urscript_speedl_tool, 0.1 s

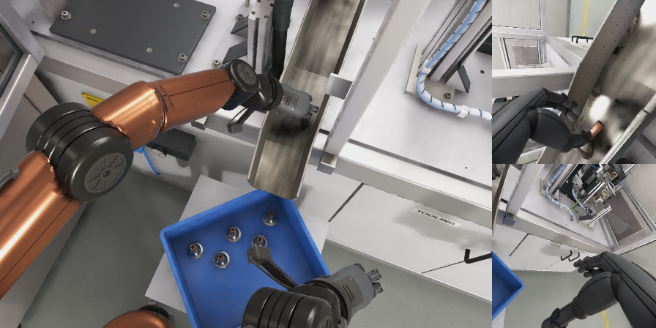R 139 581 51, 0 100 0, 91 0 41, 81, tips 13 -10 103, 18 89 104, 3 90 105, -11 90 102. L 126 727 446, 22 81 55, -93 1 36, 24, tips 13 -22 104, 19 -60 105, 5 -59 105, -9 -34 54. Camera 1650, 2 92 39, 100 -2 0

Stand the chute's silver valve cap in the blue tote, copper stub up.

speedl(in_tool([0.000, 0.000, 0.000, 0.00, 0.00, 0.00]), a=5) # right
rq_move(0) # right
set_thumb([0.000, 0.000, 0.000]) # right
set_index([0.000, 0.000, 0.000]) # right
set_middle([0.000, 0.000, 0.000]) # right
set_ring([0.000, 0.000, 0.000]) # right
speedl(in_tool([-0.009, 0.012, 0.017, 0.00, 0.00, 0.00]), a=5) # left
rq_move(164) # left
set_thumb([0.000, 0.010, -0.002]) # left
set_index([0.000, 0.000, 0.000]) # left
set_middle([0.000, 0.000, 0.000]) # left
set_ring([0.000, 0.000, 0.000]) # left
